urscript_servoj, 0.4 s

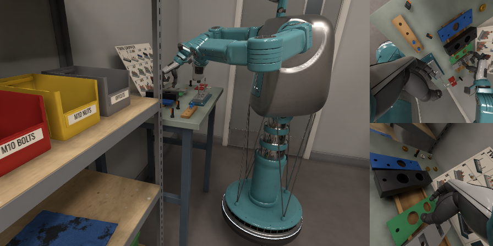R joints 98 33 -107 91 59 -48 55, 597 -125 909, 0 0 -100, 95 32 0, 26, tips 15 19 124, 15 76 126, 6 44 74. L joints 84 61 -82 118 118 -47 132, 430 78 1042, 0 -100 0, 0 0 100, 40, tips 15 -19 124, 24 -74 125, 6 -74 125. Torso joints 294. Base. Camera 403 1172 1210, 7 -92 -37, -100 -8 3
servoj([1.7082, 0.5811, -1.8613, 1.5896, 1.0240, -0.8311, 0.9646]) # right
rq_move(186) # right
set_thumb([0.015, 0.019, 0.124]) # right
set_index([0.015, 0.076, 0.126]) # right
set_middle([0.006, 0.044, 0.074]) # right
servoj([1.4651, 1.0573, -1.4371, 2.0551, 2.0630, -0.8275, 2.3042]) # left
rq_move(149) # left
set_thumb([0.015, -0.019, 0.124]) # left
set_index([0.024, -0.074, 0.125]) # left
set_middle([0.006, -0.074, 0.125]) # left
set_torso([0.294])
set_base([0.000, 0.000, 0.0000])

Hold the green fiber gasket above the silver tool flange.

servoj([1.6835, 0.5344, -1.8647, 1.6114, 0.8727, -0.9972, 1.3084]) # right
rq_move(189) # right
set_thumb([0.015, 0.018, 0.124]) # right
set_index([0.015, 0.074, 0.126]) # right
set_middle([0.006, 0.043, 0.074]) # right
servoj([1.4685, 1.0585, -1.4357, 2.0579, 2.0632, -0.8286, 2.3077]) # left
set_torso([0.293])
set_base([0.000, 0.000, -0.0001])
